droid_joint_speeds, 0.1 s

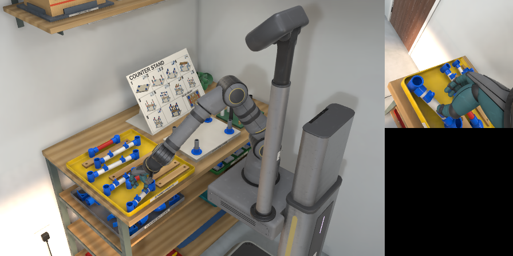R joints -48 24 15 111 -64 36 97, 347 369 73, 0 0 -100, 98 22 0, 29, tips 12 19 105, 18 60 105, 3 60 106. Torso joints 505. Base. Camera -548 1044 1097, 56 -60 -57, -73 -68 0

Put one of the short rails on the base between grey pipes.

[-0.08, 0.13, -0.10, 0.07, -0.26, -0.13, 0.27, 0.64, 0.000, 0.000, 0.000, 0.000, 0.000, 0.000, 0.000, 0.000, 0.000, 0.000, 0.000, 0.000, 0.00]
